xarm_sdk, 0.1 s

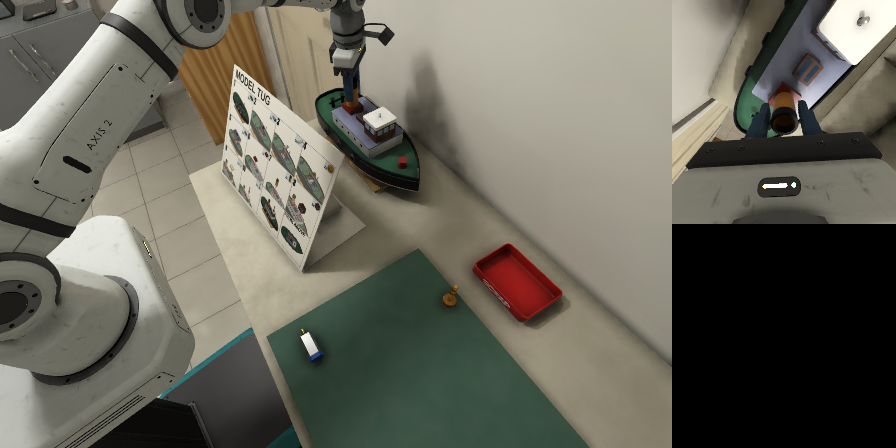R 755 223 170, 0 1 -100, -82 -58 0, 40. Base. Camera 307 -386 675, 28 50 -82, 79 -60 -10
arm.set_servo_cartesian([755.4, 222.7, 169.7, -179.9, 0.3, -54.8])
arm.set_gripper_position(307)
base.move(0.0, 0.0, 0.0)

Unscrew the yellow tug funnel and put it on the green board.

arm.set_servo_cartesian([755.7, 222.8, 169.3, -179.9, 0.3, -82.3])
base.move(0.1, 0.0, 0.0)
